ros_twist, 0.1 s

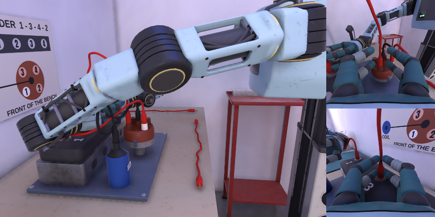R 634 99 162, 56 83 1, 83 -56 0, 2, tips 18 -8 132, 19 11 131, -19 13 131, -19 -13 130. L 503 180 191, -34 -94 -1, -94 34 0, 26, tips 19 21 131, 19 -21 131, -19 -21 131, -19 21 131. Base. Camera 201 746 366, 26 -93 -28, -96 -26 -2

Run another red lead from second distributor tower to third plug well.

right_twist: {linear: {x: 0.004, y: 0.001, z: -0.003}, angular: {x: 0.00, y: 0.00, z: 0.00}}
right_gripper: {position: 0.000}
right_thumb: {thumb_x: 0.000, thumb_y: 0.000, thumb_z: 0.000}
right_index: {index_x: 0.000, index_y: 0.000, index_z: 0.000}
right_middle: {middle_x: 0.000, middle_y: 0.000, middle_z: 0.000}
right_ring: {ring_x: 0.000, ring_y: 0.000, ring_z: 0.000}
left_twist: {linear: {x: 0.004, y: 0.001, z: -0.002}, angular: {x: 0.00, y: 0.00, z: 0.00}}
left_gripper: {position: 0.026}
left_thumb: {thumb_x: 0.000, thumb_y: 0.000, thumb_z: 0.000}
left_index: {index_x: 0.000, index_y: 0.000, index_z: 0.000}
left_middle: {middle_x: 0.000, middle_y: 0.000, middle_z: 0.000}
left_ring: {ring_x: 0.000, ring_y: 0.000, ring_z: 0.000}
cmd_vel: {linear: {x: 0.000, y: 0.000}, angular: {z: 0.00}}
